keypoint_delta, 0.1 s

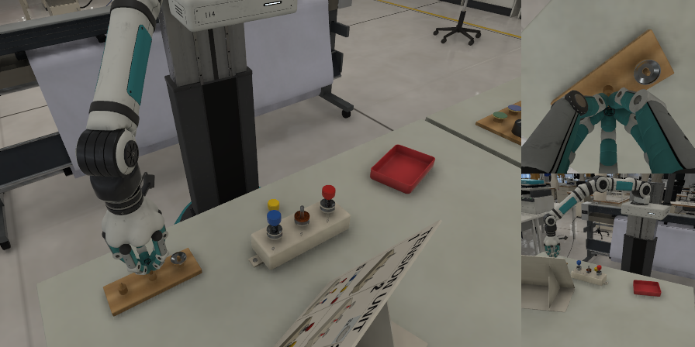R -241 566 471, 0 100 0, 51 0 -86, 8, tips 0 -11 147, 12 -4 147, 8 10 147, -6 9 148, -10 -3 147. Camera 628, -3 61 79, 100 5 0

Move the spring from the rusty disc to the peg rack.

R501502499503501494495501507t501510495i487505492m493488492r509488492l510505494
